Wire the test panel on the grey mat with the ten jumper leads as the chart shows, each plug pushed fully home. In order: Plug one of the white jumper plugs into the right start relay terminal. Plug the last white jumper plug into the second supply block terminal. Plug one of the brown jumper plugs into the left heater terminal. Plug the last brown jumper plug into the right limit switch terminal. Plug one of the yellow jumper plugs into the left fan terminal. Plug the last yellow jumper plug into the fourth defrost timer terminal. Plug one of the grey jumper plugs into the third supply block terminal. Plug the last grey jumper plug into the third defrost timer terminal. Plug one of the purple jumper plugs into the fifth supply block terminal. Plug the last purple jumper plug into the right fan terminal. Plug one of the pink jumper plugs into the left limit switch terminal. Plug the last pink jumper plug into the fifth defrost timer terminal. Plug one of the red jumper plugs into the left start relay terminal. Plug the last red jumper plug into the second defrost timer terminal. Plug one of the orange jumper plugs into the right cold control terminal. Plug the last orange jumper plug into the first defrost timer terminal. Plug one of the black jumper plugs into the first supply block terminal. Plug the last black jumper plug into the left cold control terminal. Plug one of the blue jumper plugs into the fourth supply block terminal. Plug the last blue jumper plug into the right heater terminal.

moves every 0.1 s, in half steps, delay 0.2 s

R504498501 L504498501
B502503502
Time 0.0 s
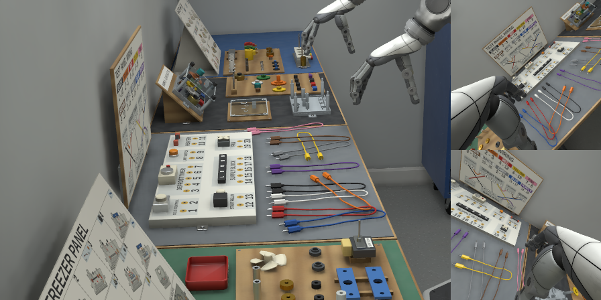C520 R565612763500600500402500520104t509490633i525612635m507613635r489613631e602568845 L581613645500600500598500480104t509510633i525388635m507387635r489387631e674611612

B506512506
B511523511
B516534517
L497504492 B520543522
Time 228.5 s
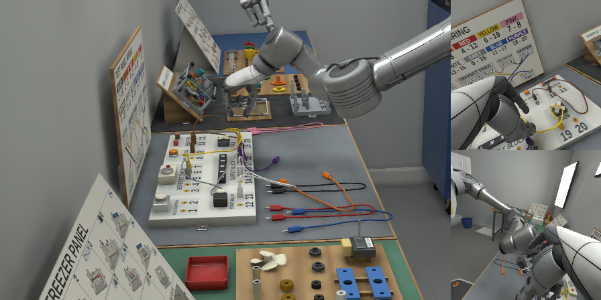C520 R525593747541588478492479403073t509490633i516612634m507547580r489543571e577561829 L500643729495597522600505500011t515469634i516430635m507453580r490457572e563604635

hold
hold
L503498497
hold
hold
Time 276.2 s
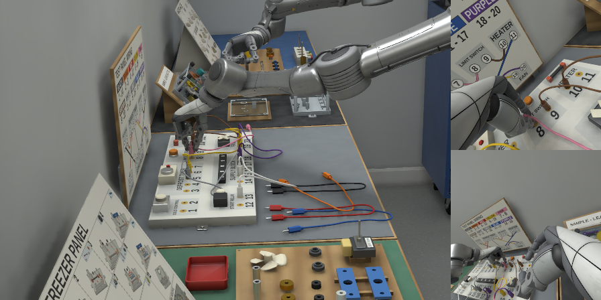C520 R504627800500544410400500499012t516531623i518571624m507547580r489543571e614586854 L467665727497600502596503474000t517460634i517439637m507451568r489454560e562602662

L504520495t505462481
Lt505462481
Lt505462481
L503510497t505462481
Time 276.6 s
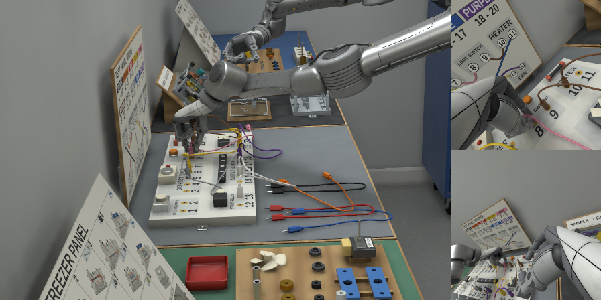C520 R504626800500544410400500499012t516531623i518571624m507547580r489543571e614586854 L467666727497600502596504473000t517460634i517439636m507451568r489454560e562602663

Lt505462481
Lt505462481
Lt505462481
Lt505462481
R501494498 L503504497t503469486i506533483m500500502r500500501
R502488501 L503498497t501488495i502513494m500501505r500501506
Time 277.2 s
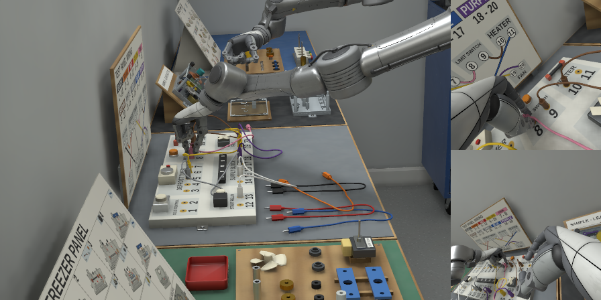C520 R504627800500544410400500499012t516531623i518571624m507547580r489543571e614586854 L467667727497600502596503473000t517460634i517439636m507451568r489454560e562602663

R502494501506500500500 Lt499504499i499495498m500500507r500503508
R504506500515498499500 L505498498t499508500i499491499m499501509r500501506
R506516500521498502500 L506494500t499508500i499490499r500501505
R506522500523498500500e488480498 L506490502i499494501m500501504
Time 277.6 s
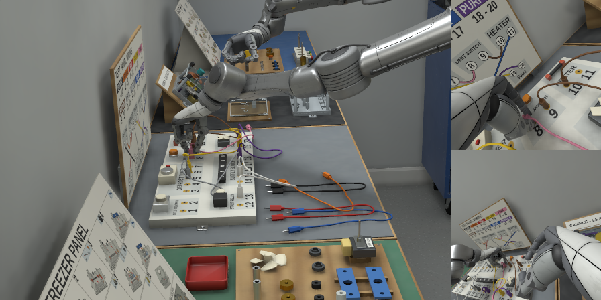C520 R504626800501547412400500499012t516531623i518571624m507547580r489543571e614584855 L467667727498600502596503474003t516463634i517437635m507452574r489456567e562602663

R504530500528496500500e484474496 L507480509t500501500m500500502
R503532499533496502500 L510472519i500501500r500500501
R504534500534496500500 L513458528
R504534500534496500500 L514444535i500501500
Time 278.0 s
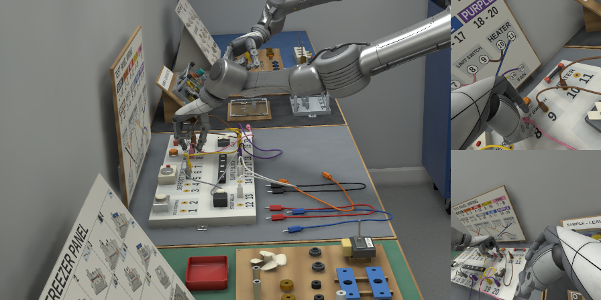C520 R504633801503563422400500497012t516531623i518571624m507547580r489543571e613579855 L468665729498600502596503474012t515469634i516429636m507453580r489457571e561601663

R505536498535496503500 L518444526503498497500
R505536498535498503500 L518448513508494490500
R505534498533498502500 L527448508513486482500
R506534496533496502500 L539446515521480474500e491476496
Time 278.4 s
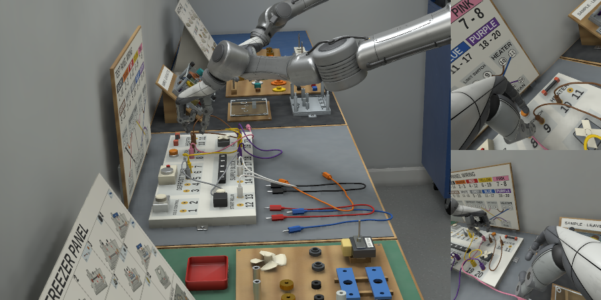C520 R505642802504580441400500494012t516531623i518571624m507547580r489543571e610573854 L471654735499600504597502475011t515469634i516430636m507453580r489456571e560598664

R506538496535496503500 L552446522527478468500e494482489
R504538495535496505500 L561444526532478467500e497496480
R504538495535496505500 L570446529536478467500e502510473
R506538496533496504500 L574452531540480468500
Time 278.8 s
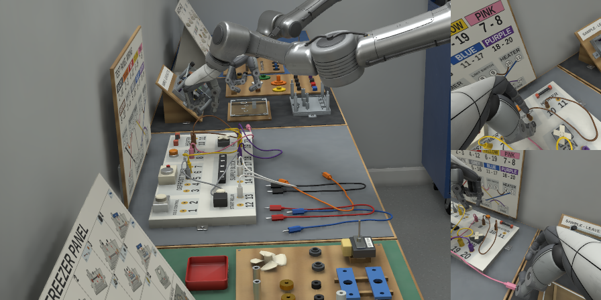C520 R505651803504593463400501491012t516531623i518571624m507547580r489543571e607571853 L480643740516596522598486488011t515469634i516430636m507453580r489456571e558594660

R504536495533496504500 L579458535543482472500
R504534495530496505500 L583466534543484476500
R503528497524498505500 L578476532542486480500
R503524497520498503500e485520488 L570488529536490484500
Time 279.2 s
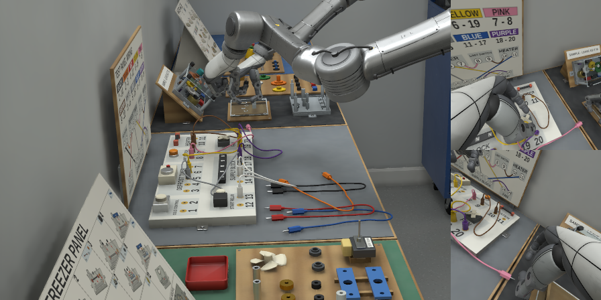C520 R506660803502599486401501488012t516531623i518571624m507547580r489543571e605577851 L496632749529580552595468496011t515469634i516430636m507453580r489456571e560600652

R503520497515498501500 L552504522525494490500
R503520497508498501500 L529516513514498497500
R503514499 L513516505507500498500
L506506500
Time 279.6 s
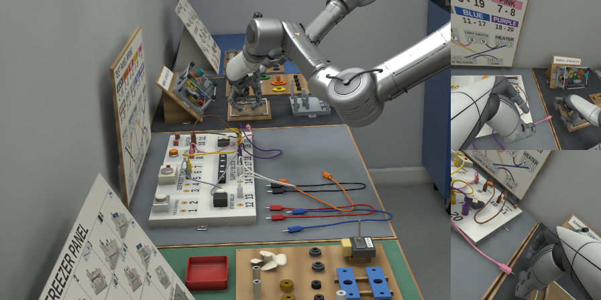C520 R506666804501600499401500487012t516531623i518571624m507547580r489543571e603582850 L509630756531564571592461495011t515469634i516430636m507453580r489456571e566613647

hold
hold
hold
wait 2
L501498498
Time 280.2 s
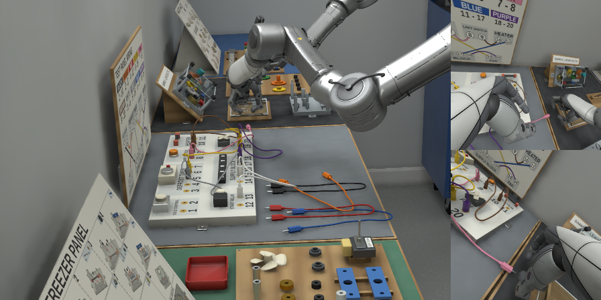C520 R506667804500600500401500486012t516531623i518571624m507547580r489543571e603583849 L510632756531562572592461494011t515469634i516430636m507453580r489456571e568616647

hold
hold
R503516486
R504536478
R505544481
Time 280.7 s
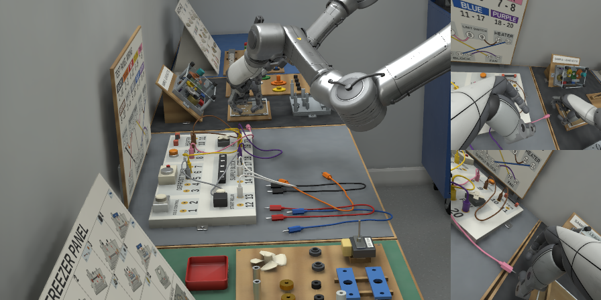C520 R506667804500600500401500486012t516531623i518571624m507547580r489543571e603583849 L509632756531562572592461494011t515469634i516430636m507453580r489456571e568616647

R504538489
R505528493
R501516496 L503498497
R501508496
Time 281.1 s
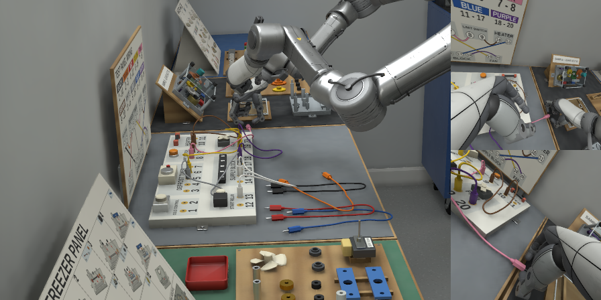C520 R507676801501600500401501486012t516531623i518571624m507547580r489543571e602591847 L509632756531562572592461494011t515469634i516430636m507453580r489456571e568616647

hold
hold
Rt501504500i501497500
Rt501505500i501495500
Rt501505500
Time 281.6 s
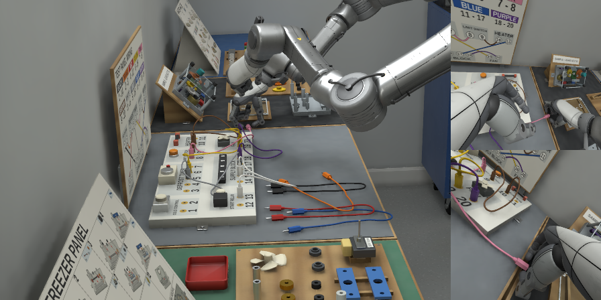C520 R506678800500600500401500486012t516531622i518571624m507547580r489543571e602593846 L509632756531562572592461494011t515469634i516430636m507453580r489456571e568616647

Rt501505500i500495500
Rt501505500i500495500
Rt501505500i501495500
Rt501505500i501494500
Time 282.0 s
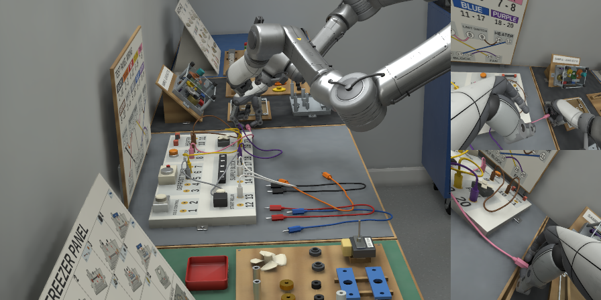C520 R506678800500600500401500486004t517537623i518568624m507547580r489543571e602593846 L509632756531562572592461494011t515469634i516430636m507453580r489456571e568616647

Rt500501500i500498499
Rt501504498i501494497m500500499r500500499
Rt500505498m500500497r500500497
Rt501506498i501493498m500500496
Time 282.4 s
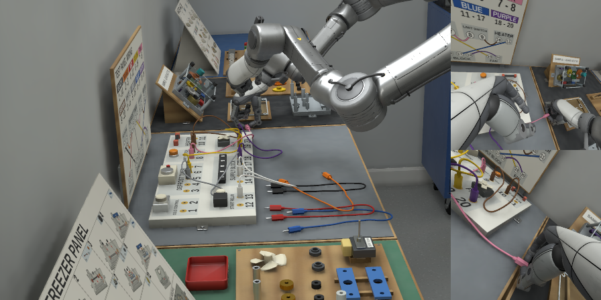C520 R506678800500600500401500486001t518540623i518566624m507547580r489543571e602593846 L509632756531562572592461494011t515469634i516430636m507453580r489456571e568616647

Ri501494498r500500497
Rm500500497r500501498
Rr500501498
Rr500501498
hold
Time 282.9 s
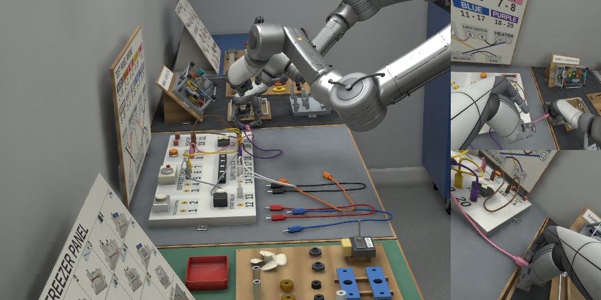C520 R506678800500600500401500486000t518541622i519566624m507547575r489544567e602593846 L509632756531562572592461494011t515469634i516430636m507453580r489456571e568616647

hold
R503492499 L499496502
R503484499m500500501r500500501 L498496506503498499500
R503474499497502501500 L498500506505494498500
R503464497494504500500t500505498i500495498 L500504504508492497500
R504452495485508499500t501506498i501494498m500500499r500500499 L502504505508490497500
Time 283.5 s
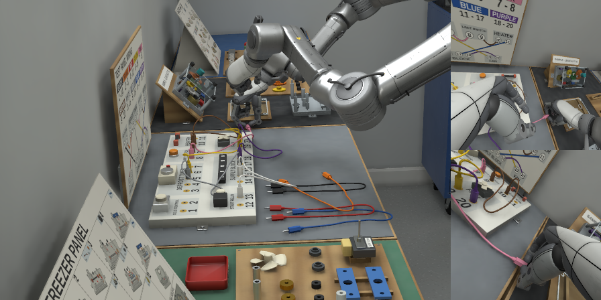C520 R507677800500600500401500486000t518542622i519564623m507547574r489545565e602592847 L509632757531562572592461494011t515469634i516430636m507453580r489456571e568615648

R505442493473512498500t501507497i501493497m500500497r500500498 L502504505508490497500
R507434488462518498500t501508497m500500497r500501497e515466517 L502504507507492498500
R507428481458522499500t501509497i501492497m500500497e521466519 L503506508
R511428470454522502500t501510496i501491496m500501497r500501498 L503504503
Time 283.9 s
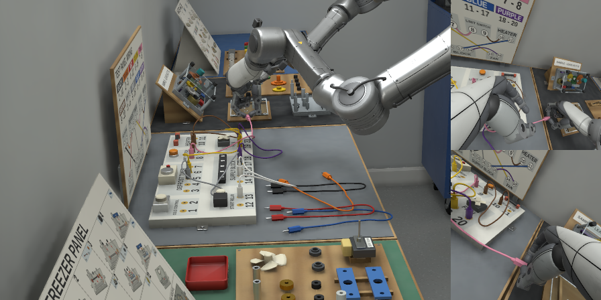C520 R507669799500600491400500491000t518542622i519564623m507547574r489545566e605586850 L508633758528557577591459498011t515469634i516430636m507453580r489456571e570619649

R515436461454522504500t501511496i502490496r500501498
R519444451453522505500t501512495i502489495
R520450443453522505500t501513495
R518460436454522508500t501513494i502488494r500499500
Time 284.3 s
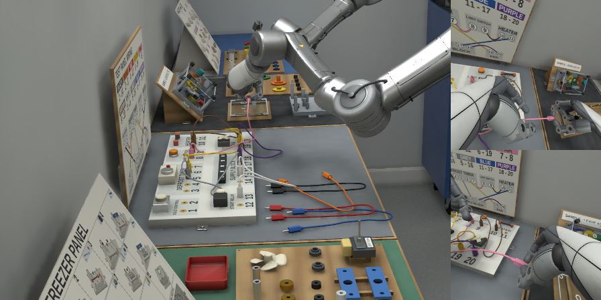C520 R509652792495590456400499509000t518542623i519563624m507548570r489546562e612582854 L508634760526555579591458499011t515469634i516430636m507453580r489456571e570620650

R516472436457520511500t501514494i502487494m500500501r500499501
R513488443464518510500t502515493i503486493
R509498454471514508500t502515493 L503498499
R504502472483508506500t502516492i503485492
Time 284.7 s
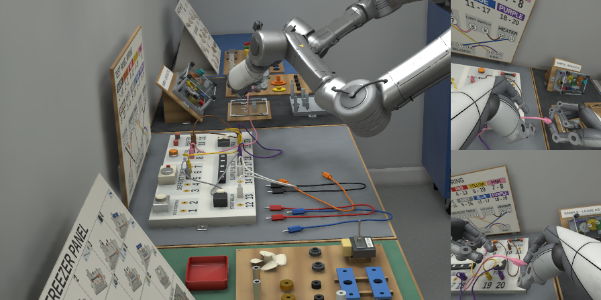C520 R512643779482570431403500525000t518542623i519563624m507548569r489546562e621597854 L508634760526555579591458499011t515469634i516430636m507453580r489456571e570620650

Rt502517492i502484492
Rt502517491i502483491m500500499
Rt501513494i502488494m500500498r500501499
Rt501510495i502491496r500501498
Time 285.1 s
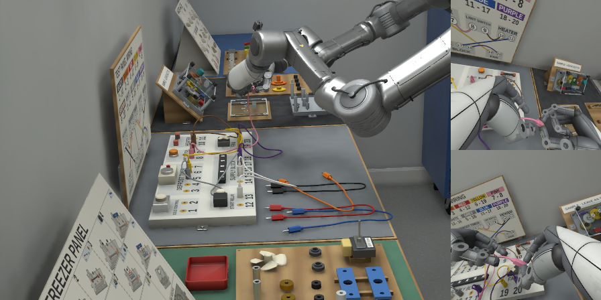C520 R512642773474559424405500532000t518543623i519563624m507548570r489545562e625610850 L508634760526555579591458499011t515469634i516430636m507453580r489456571e570620650

Rt501510495 L504498500497498501500
Rt501510495 L508498514487494501500
Rt501510495 L513500528477492504500e485472539
L513508533483494504500
